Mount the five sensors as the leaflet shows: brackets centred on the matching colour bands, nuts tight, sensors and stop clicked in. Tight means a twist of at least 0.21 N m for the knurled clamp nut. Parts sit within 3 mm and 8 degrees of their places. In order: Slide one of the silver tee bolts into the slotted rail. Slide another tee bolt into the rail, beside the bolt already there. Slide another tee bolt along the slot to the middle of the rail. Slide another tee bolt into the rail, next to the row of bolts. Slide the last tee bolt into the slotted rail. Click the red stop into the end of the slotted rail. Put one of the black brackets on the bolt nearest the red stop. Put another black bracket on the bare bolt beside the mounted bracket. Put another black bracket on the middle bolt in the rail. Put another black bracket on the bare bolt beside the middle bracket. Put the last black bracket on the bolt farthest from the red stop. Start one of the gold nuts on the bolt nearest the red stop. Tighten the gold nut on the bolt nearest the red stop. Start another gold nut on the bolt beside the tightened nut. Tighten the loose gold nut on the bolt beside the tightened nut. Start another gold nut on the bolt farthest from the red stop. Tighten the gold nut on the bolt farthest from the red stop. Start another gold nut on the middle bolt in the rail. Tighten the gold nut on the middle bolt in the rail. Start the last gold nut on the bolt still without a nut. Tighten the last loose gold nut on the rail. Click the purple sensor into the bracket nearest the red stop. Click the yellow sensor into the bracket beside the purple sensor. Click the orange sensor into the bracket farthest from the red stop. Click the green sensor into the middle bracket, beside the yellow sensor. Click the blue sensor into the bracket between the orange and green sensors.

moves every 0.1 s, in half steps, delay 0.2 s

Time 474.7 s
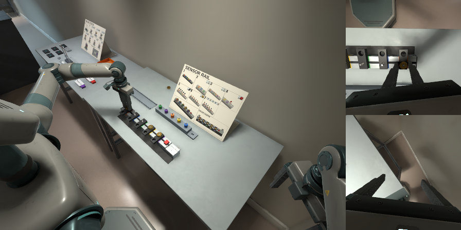C546 R579643289500600500507500400128e551607215 L424685446500600500409500541035e339622444

L497500499500446500500
hold
hold
hold
L499498498499500498483
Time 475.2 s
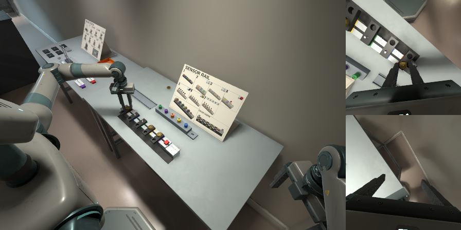C546 R579643289500600500507500400128e551607215 L424685447500600500400500498035e339621443

L499498498499504498500
L497498499500524500500
L497498499502546499500
L497498499502562499500
L497498499500570500500
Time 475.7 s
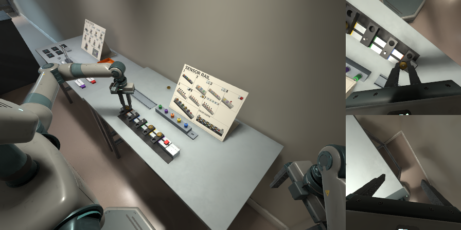C546 R579643289500600500507500400128e551607215 L424685447500600500401500510027e339622443

L497498499500572500500
L497498499500572500500e505494502
L497498499500572500500
L497498499500572500500
L498498501500570500500
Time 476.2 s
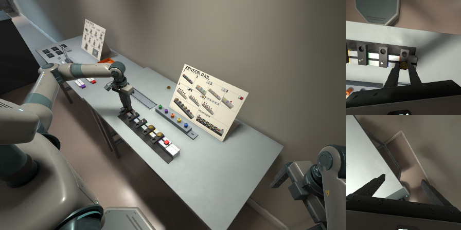C546 R579643289500600500507500400128e551608215 L424685446500600500420500560028e338621443

L498498501500570500500
L497498499500570500500
L497498499500566500500
L497498499500546500500
L498498501500524500500
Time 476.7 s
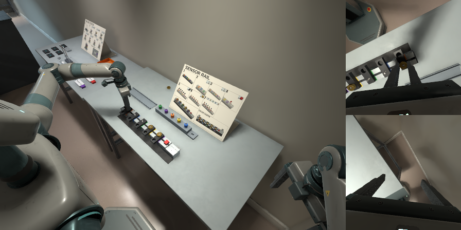C546 R579643289500600500507500400128e551608215 L424685446500600500462500593028e339622443

hold
hold
hold
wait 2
L498498501502506499500
L498498501502518499500
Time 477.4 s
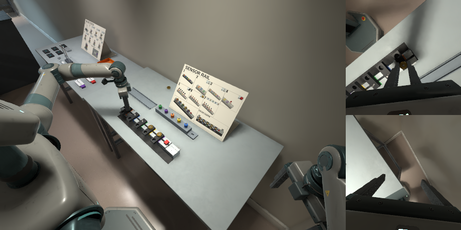C546 R579643289500600500507500400128e551608215 L424685446500600500472500596027e339622443

L498498501500520500500
L497498499500514500500
hold
hold
L497498499500502500514
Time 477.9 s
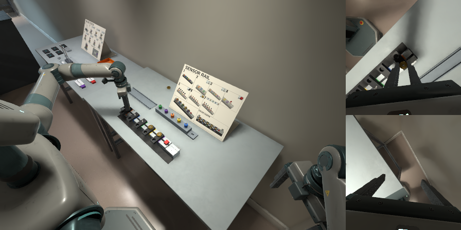C546 R579643289500600500507500400128e551608215 L424685446500600500482500598027e339622443

L496498500500496500508
L496498500500470500500e503492501
L497498499500440500500
L499496498500420500500
L499496498500418500500
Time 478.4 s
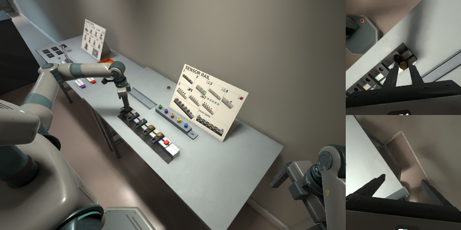C546 R579643289500600500507500400128e551608215 L423685447500600500466500594035e338621443

L499498498500442500500
L497498499500470500500
hold
hold
hold
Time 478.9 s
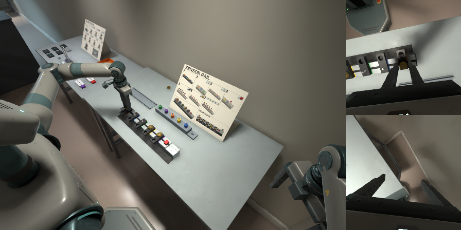C546 R579643289500600500507500400128e551608215 L424685447500600500432500574035e338621443

L499498498502502499477
hold
L499498498500500500500
hold
L498498501500502500500
L498498501500510500500
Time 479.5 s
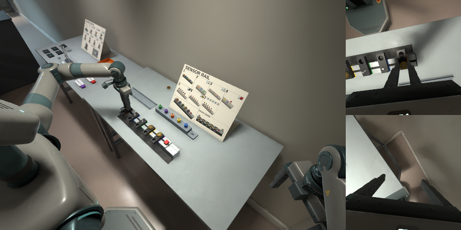C546 R579643289500600500507500400128e551608215 L424684446500600500433500574027e338621443

L497498499500518500500
L497498499500524500500
L497498499500528500500
L497498499500528500500
L497498499502528499500
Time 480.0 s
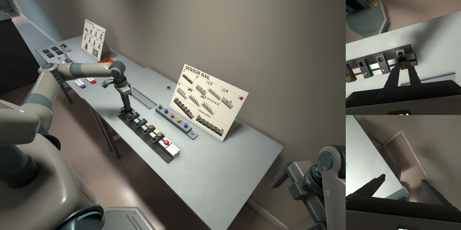C546 R579643289500600500507500400128e551608215 L424684446500600500441500581027e338621443

L497498499500494500500
hold
hold
hold
hold
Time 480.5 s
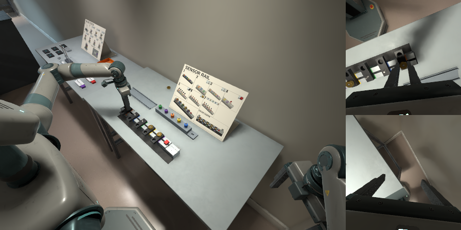C546 R579643289500600500507500400128e551608215 L424684446500600500445501583026e338622443

L498498501500498500515
L498496501502498499514
L497484499
L498468496
L499452498
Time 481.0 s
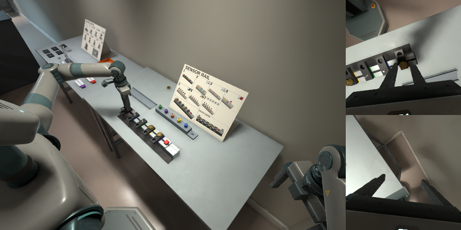C546 R579643289500600500507500400128e551608215 L424684447500600500444500583040e338621443

L499444498
L500454500
L499470498
hold
L497494499
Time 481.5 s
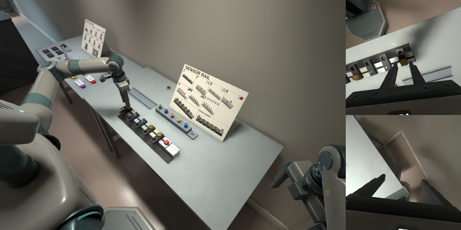C546 R579643289500600500507500400128e551608215 L424675447501600500444500583040e339618444

hold
hold
hold
B502503500
B506511500
B513522500
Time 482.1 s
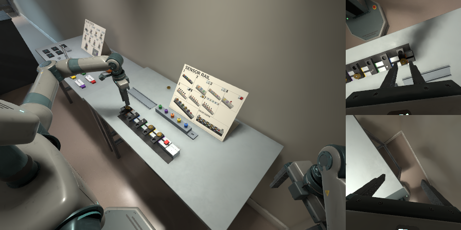C546 R579643289500600500507500400128e551608215 L424674447501600500444500583040e339618444

B520533500
L495504509498500501500 B526542500
B530548500
B532552500
B532553500
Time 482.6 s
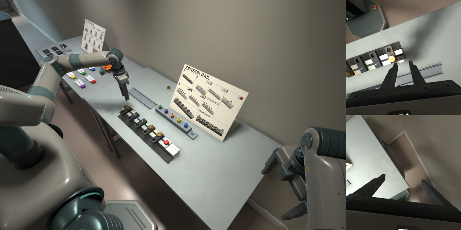C546 R574643307500600500507500400128e546607237 L419674465500600500444500583040e334618465

B531551500
B528546501
L498498496 B524539501
B519530500
B512519500
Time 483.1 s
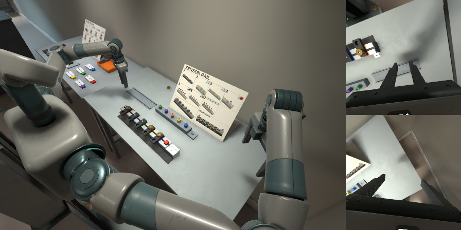C546 R567643339500600500507500400128e539608266 L412674496500600500444500583040e327618495

B505508500
hold
L501494493
hold
hold
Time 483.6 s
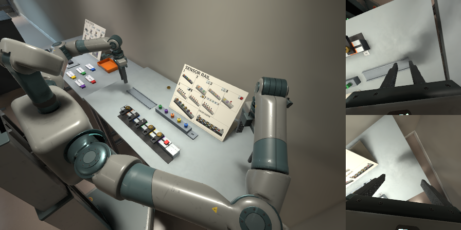C546 R565643346500600500507500400128e538608272 L410673503500600500444500583040e326618501

hold
hold
hold
hold
L517500499500490500506
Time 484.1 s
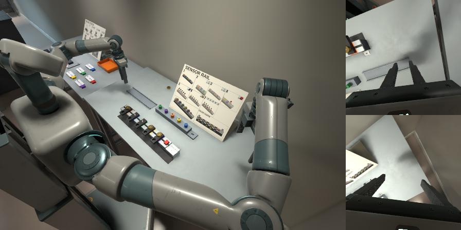C546 R565643346500600500507500400128e538608272 L410674504500600500444500583040e326618501

L541506498498478501500
L581512497498456501500
L611514496497438504500
L634516494497426504500
L644518491496422502500
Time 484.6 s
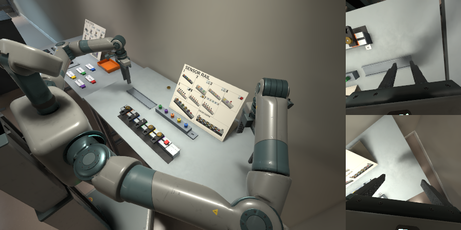C546 R565643346500600500507500400128e538608272 L420675503499600499430500571046e339619503

L647518492496420502500e648504500
L647518492496420500500
L649518492496418500500
L649520492496418500500
L650520493496418497500
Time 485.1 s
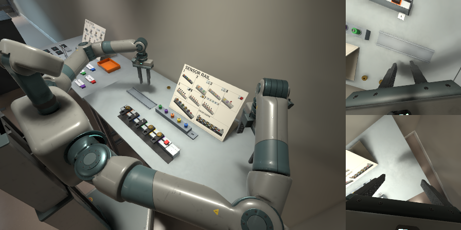C546 R565643346500600500507500400128e538608272 L452679502499600494402500518046e372621503

L651518493496420497500
L651516493497420495500e637508448
L647516492497422495500e635504440
L628518495498430496500e620506436
L603520498498442496500e596506441
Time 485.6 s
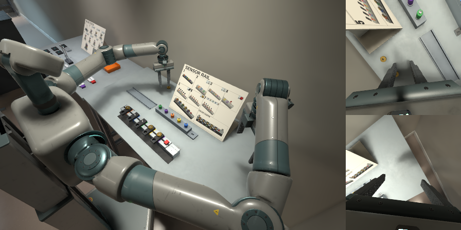C546 R566643346500600500507500400128e538607272 L487684500504599490410499456046e403623493

L563518501500464496500
L526516503
hold
hold
hold
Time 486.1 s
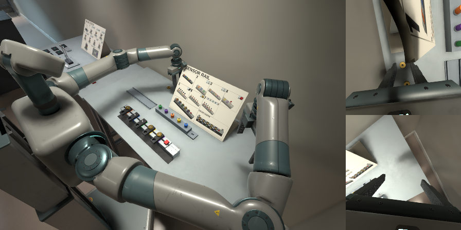C546 R566643346500600500507500400128e538608272 L504688500508599491429499430046e415624486

hold
hold
hold
hold
hold
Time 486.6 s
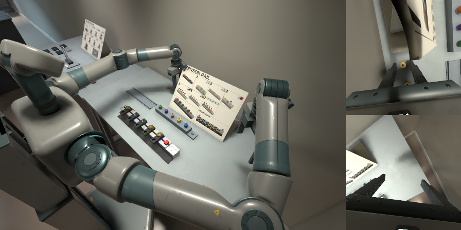C546 R565643346500600500507500400128e538608272 L504689500509599491429500430046e415624486

hold
L495498503
hold
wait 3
L494512505
L492526511
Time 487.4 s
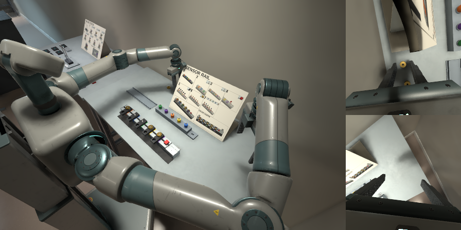C546 R565643346500600500507500400128e538608272 L504689500509599491429500430046e415624486

L489546514
L491554513
L493548508
L496532502
L497514499
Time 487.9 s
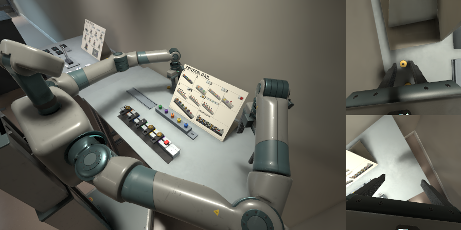C546 R565643346500600500507500400128e538608272 L503698503509599491429500430046e414629486

hold
hold
L496498500500498500460
L496498500500498500460
L497498499500500500467
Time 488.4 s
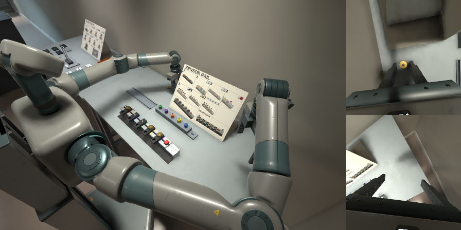C546 R565643346500600500507500400128e538608272 L503700503509599491429500430033e414631486

hold
hold
hold
L496476500
L495452498500498500500
L485420483500484500500
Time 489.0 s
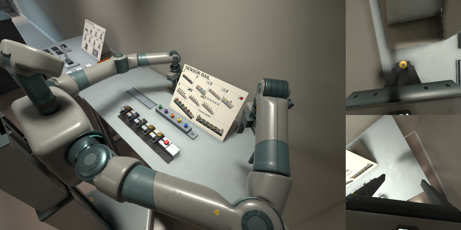C546 R565643346500600500507500400128e538608272 L503700503509599491429500430027e414630486

L473408462500468500500e464454526
L458424436500448500500
L446454419498434501500
L440480407498426501500
L439488403497420499500
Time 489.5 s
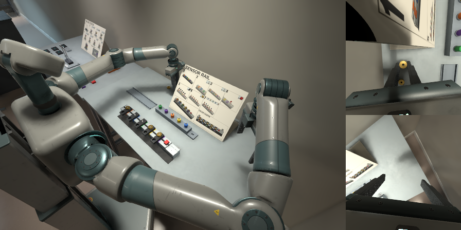C546 R565643346500600500507500400128e538607272 L498684495511599495446501416027e404623493

L437488399496418500500e462496518
L434488398496416500500e470496512
Re503500505 L432490397496414502500e484496508
L432490397498414501500e495500503
L431494396498414501500e505502497
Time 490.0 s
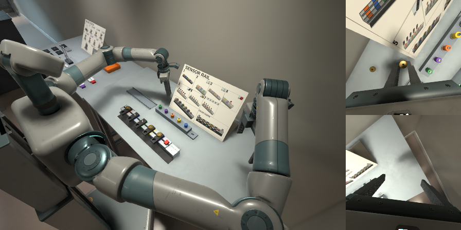C546 R565643346500600500507500400128e538607272 L485681474513599502506501400027e394622497

L432488393496412502500e519496493
L431486391496412502500
L429490392498412501500
L430486394498412501500
L429488392498410501500
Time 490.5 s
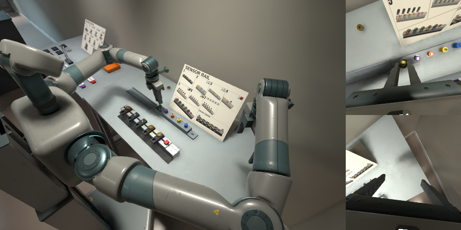C546 R565643346500600500507500400128e538608272 L470680450510599509568500426027e397621496

L427488393498410501500e559470470
L431494396498416501500e560454467
L435504405498422501500e557464466
L449514425496440502500
L471518456
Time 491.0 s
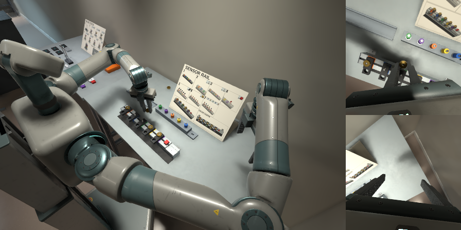C546 R565643346500600500507500400128e538607272 L455677427503599513599499485027e410614489

L488514484498486501500
hold
L497502499
L497500499500500500500
hold
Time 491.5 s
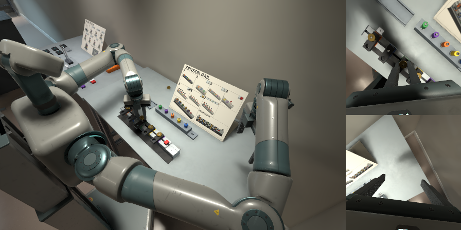C546 R565643346500600500507500400128e538608272 L450680420500599512600500506027e413615487

hold
L497498499
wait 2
L497500499
L497504499
L496506497
L497508499
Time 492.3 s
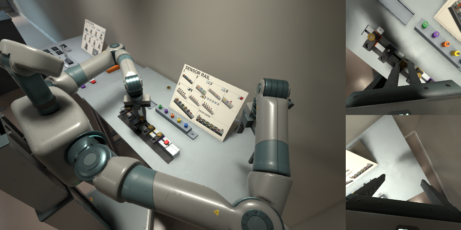C546 R565643346500600500507500400128e538608272 L450681419499599512600500506027e413616487

L497508499
L497508499
L497508499
L497510499
L498512501
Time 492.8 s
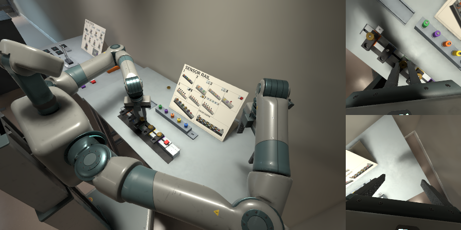C546 R565643346500600500507500400128e538608272 L450683419499599512600500506027e414617487

L498512501
hold
L497498499
hold
hold
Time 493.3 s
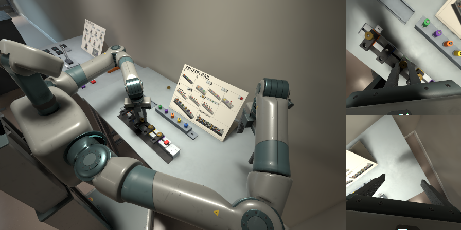C546 R565643346500600500507500400128e538608272 L450684419500599513600500506027e414618487

hold
hold
hold
L496498502500500500514
L496498502500500500510
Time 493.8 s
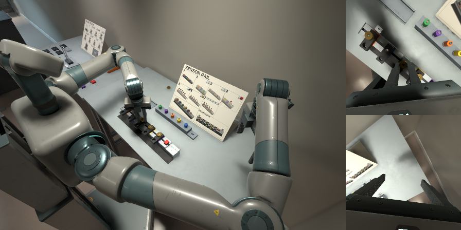C546 R565643346500600500507500400128e538608272 L450684419499599512600500506027e414618487

hold
hold
L498498501496502500500
L498498501491506500500
L497500504484508499500
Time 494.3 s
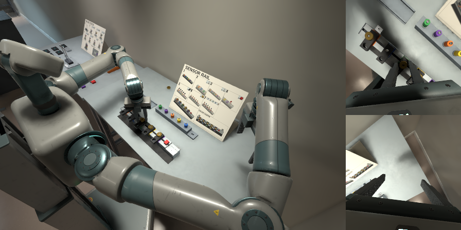C546 R565643346500600500507500400128e538608272 L450684419499599512600500505037e413618487

L495500504481510498500
L495498504484508499500
hold
hold
hold
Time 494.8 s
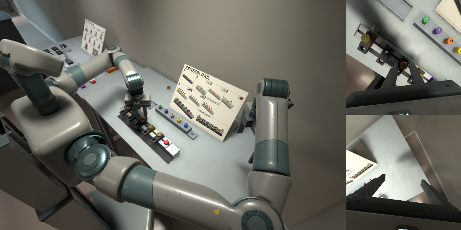C546 R565643346500600500507500400128e538608272 L450684420500600501600500499037e406622492

hold
hold
L497500499500546500481
L497500499498592501500
L497500499498624501500
